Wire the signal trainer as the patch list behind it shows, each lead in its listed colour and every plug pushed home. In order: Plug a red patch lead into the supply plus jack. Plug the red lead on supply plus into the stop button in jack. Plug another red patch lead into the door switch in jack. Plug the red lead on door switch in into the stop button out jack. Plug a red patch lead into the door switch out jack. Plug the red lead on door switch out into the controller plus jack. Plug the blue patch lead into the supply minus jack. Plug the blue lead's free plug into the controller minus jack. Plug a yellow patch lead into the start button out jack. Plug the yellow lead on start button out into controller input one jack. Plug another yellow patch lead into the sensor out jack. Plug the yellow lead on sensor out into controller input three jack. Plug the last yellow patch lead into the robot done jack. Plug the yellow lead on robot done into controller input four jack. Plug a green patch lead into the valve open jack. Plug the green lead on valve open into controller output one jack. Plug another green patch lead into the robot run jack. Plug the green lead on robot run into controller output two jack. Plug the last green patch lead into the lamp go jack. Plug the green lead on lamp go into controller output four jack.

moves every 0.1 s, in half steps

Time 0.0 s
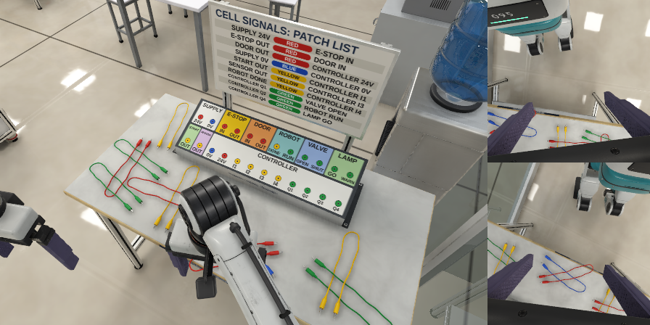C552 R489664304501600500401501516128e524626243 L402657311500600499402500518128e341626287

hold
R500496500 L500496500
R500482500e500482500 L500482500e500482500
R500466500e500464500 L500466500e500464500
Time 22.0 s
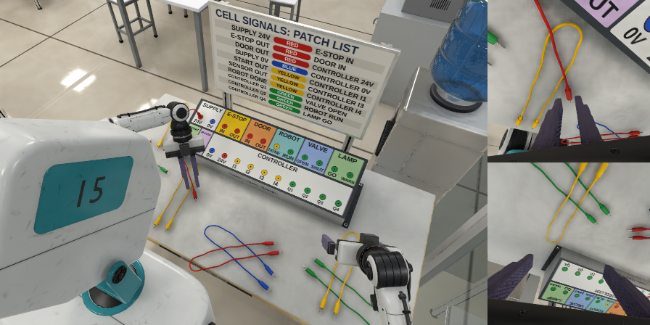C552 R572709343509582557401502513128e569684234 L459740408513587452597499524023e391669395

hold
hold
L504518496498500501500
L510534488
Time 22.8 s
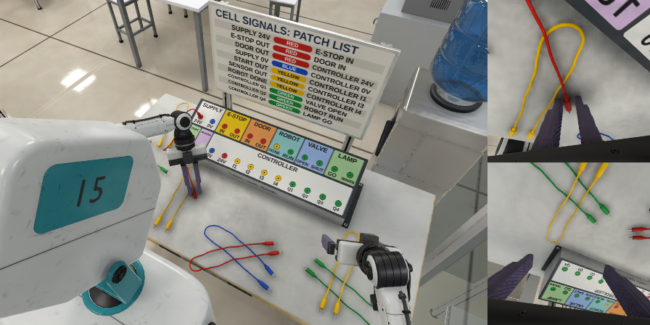C552 R572709343509582557401502513128e569684234 L460748406512587452597500525023e393674394

hold
hold
L500500500500500500477
hold
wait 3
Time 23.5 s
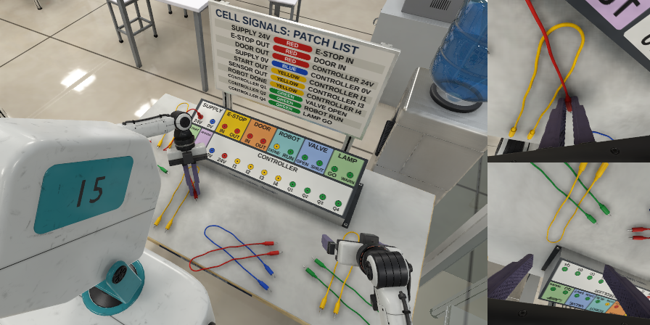C552 R572709343509582557401502513128e569684234 L460748406512587452597500525011e393674394

hold
L501484502
L505458506
L510434515509498500500e498460505
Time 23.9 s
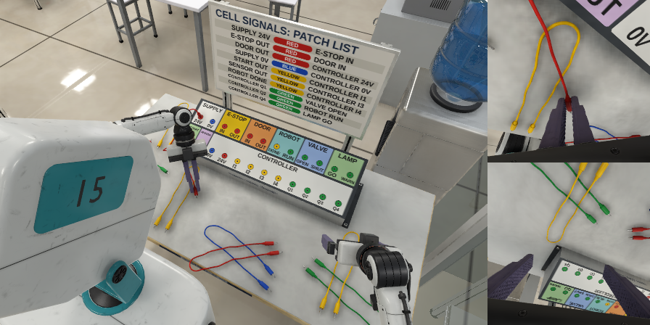C552 R572709343509582557401502513128e569684234 L461742407513587453597499525011e393672395

L514422524524496504500e488440504
L516424532537496506500e487434500
L515438535544494507500e487436497
L512452539548494507500e488440495
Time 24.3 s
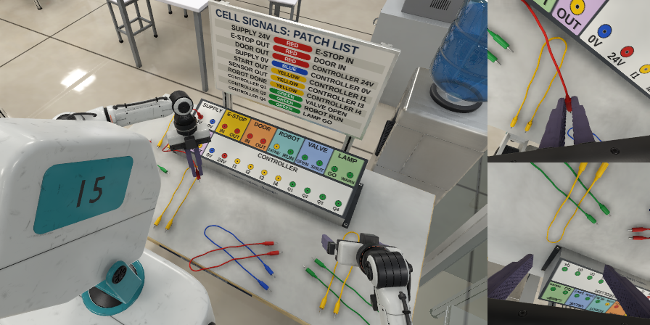C552 R572709343509582557401502513128e569684234 L464727414509598481596496528011e390658395

L511456541551494508500
L512458543551492508500
L514462542551492508500
L515464544551494508500
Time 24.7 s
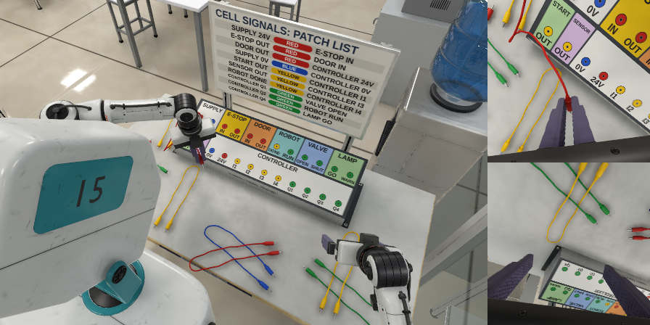C552 R572709343509582557401502513128e569684234 L467718423503598520595491531011e390647393

L516466546551494508500
L518468545551492508500
L518470545551492508500
L519470547551494508500e549474487
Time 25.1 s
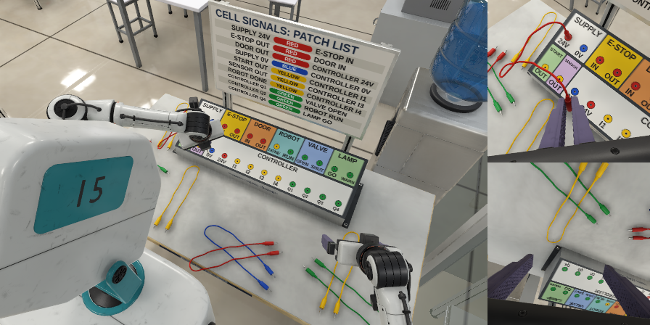C552 R572709343509582557401502513128e569684234 L471711433495583556594485531011e398641391

L517472547551494508500
L518474549553494507500
L519478548553492507500
L523484551551492508500
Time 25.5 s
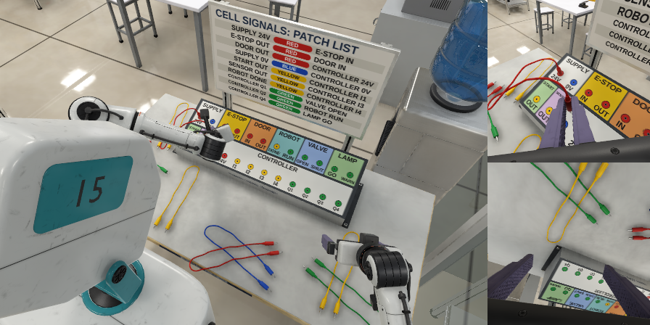C552 R572709343509582557401502513128e569684234 L475706444487555583593478529011e411639388

L525488555551494508500
L527502560548496507500
L532524569541496506500e559594493
L528540562527496505500e545608496
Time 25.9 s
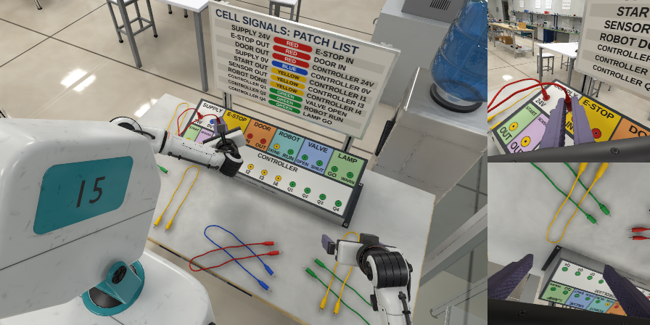C552 R572709343509582557401502513128e569684234 L482709457480524595593475526011e427653386

L517548543513500503500e527582496
L509536522e513546498
L502518508500502500500e501518502
Le496506502
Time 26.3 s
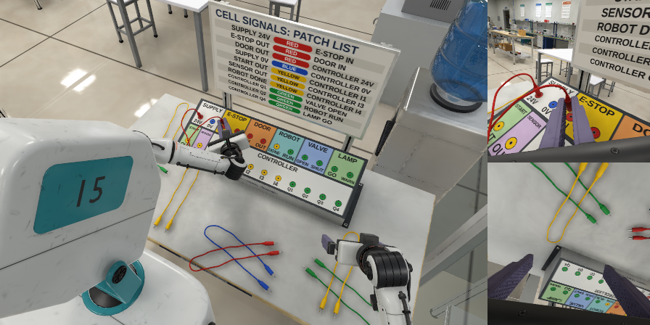C552 R572709343509582557401502513128e569684234 L484714462481520596593474524011e430664385

hold
hold
hold
hold
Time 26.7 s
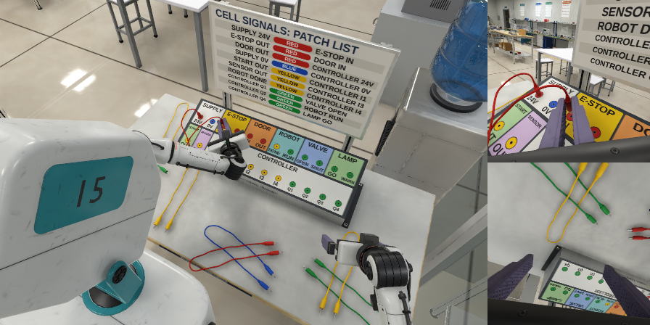C552 R572709343509582557401502513128e569684234 L484714462481521596594474524011e430664385

hold
L500504500
L502508499
L503510501
L504512503
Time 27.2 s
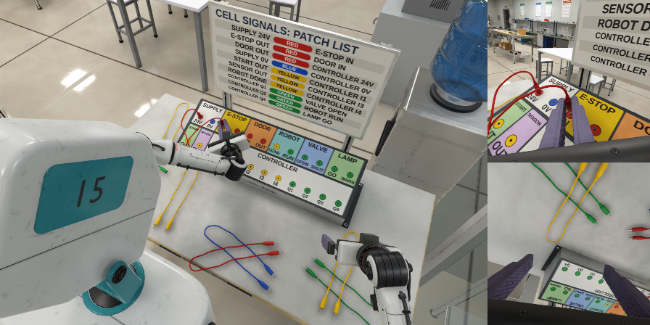C552 R572709343509582557401502513128e569684234 L484716462481521596593474524011e431666384

L503516505
L504522507
L504532509
L506538513e507542492
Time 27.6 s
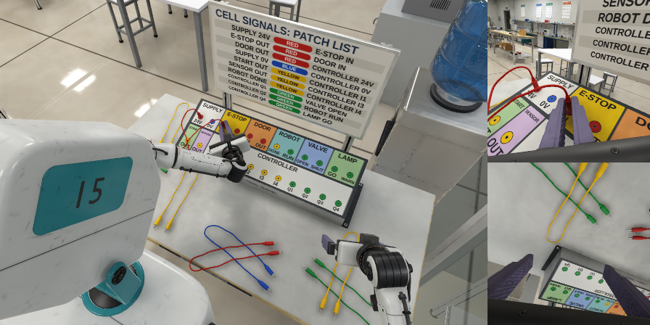C552 R572708343509582557401502513128e569684234 L485719463480519596593474524011e433670383

L505536511
L503526505
L500512500
L497500495
